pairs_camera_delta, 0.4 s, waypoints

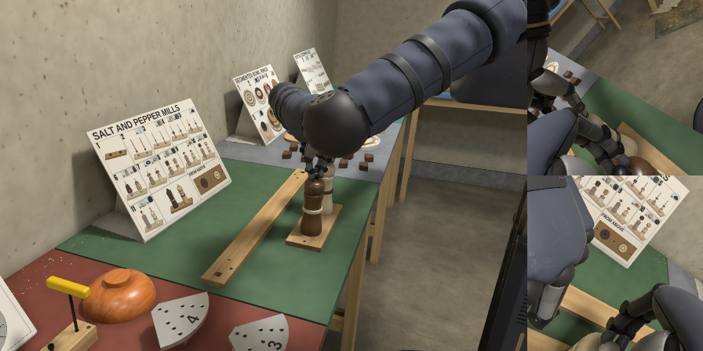R 168 -50 1139, -2 92 39, -86 -22 46, 11, tips 15 33 125, 23 58 125, 6 59 124, -10 43 56, -22 42 51. L 124 -6 1035, -2 92 40, -67 28 -68, 10, tips 15 -33 124, 24 -59 125, 6 -59 124, -10 -43 56, -22 -42 51. Base. Camera 579, 2 -92 -39

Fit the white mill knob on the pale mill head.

R: position x=-2 y=+0 z=+0 rotation rx=+0.1 ry=-2.5 rz=-1.3 grip=+2 thumb thumb_x=+0 thumb_y=-2 thumb_z=+0 index index_x=+0 index_y=+2 index_z=+0 middle middle_x=+0 middle_y=+2 middle_z=+0 ring ring_x=+0 ring_y=+0 ring_z=+1 little little_x=+0 little_y=+0 little_z=+0 | L: position x=-2 y=-1 z=+2 rotation rx=+0.0 ry=-2.6 rz=-1.1 grip=+2 thumb thumb_x=+0 thumb_y=+2 thumb_z=+0 index index_x=+0 index_y=-2 index_z=+0 middle middle_x=+0 middle_y=-2 middle_z=+0 ring ring_x=+0 ring_y=+0 ring_z=+0 little little_x=+1 little_y=+1 little_z=+1 | base forward=+0 left=+0 turn_left=+0.0
